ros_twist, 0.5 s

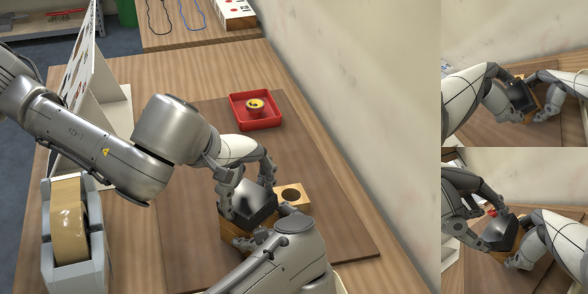R 574 108 48, -36 79 -50, 91 41 0, 66, tips 12 10 134, 25 91 135, 7 92 136, -11 93 131. L 568 119 107, 8 -3 -100, -89 -44 -6, 66, tips 12 -9 134, 26 -90 135, 7 -91 135, -11 -47 60. Base. Camera 341 -431 668, 25 75 -61, 93 -35 -5

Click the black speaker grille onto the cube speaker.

right_twist: {linear: {x: 0.000, y: 0.000, z: 0.000}, angular: {x: 0.00, y: 0.00, z: 0.00}}
right_gripper: {position: 0.051}
right_thumb: {thumb_x: 0.000, thumb_y: 0.000, thumb_z: 0.000}
right_index: {index_x: 0.000, index_y: 0.000, index_z: 0.000}
right_middle: {middle_x: 0.000, middle_y: 0.000, middle_z: 0.000}
right_ring: {ring_x: 0.000, ring_y: 0.000, ring_z: 0.000}
left_twist: {linear: {x: 0.009, y: -0.002, z: -0.009}, angular: {x: 0.03, y: 0.09, z: 0.00}}
left_gripper: {position: 0.051}
left_thumb: {thumb_x: 0.000, thumb_y: 0.000, thumb_z: 0.000}
left_index: {index_x: 0.000, index_y: 0.000, index_z: 0.000}
left_middle: {middle_x: 0.000, middle_y: 0.000, middle_z: 0.000}
left_ring: {ring_x: 0.000, ring_y: 0.000, ring_z: 0.000}
cmd_vel: {linear: {x: 0.000, y: 0.000}, angular: {z: 0.000}}
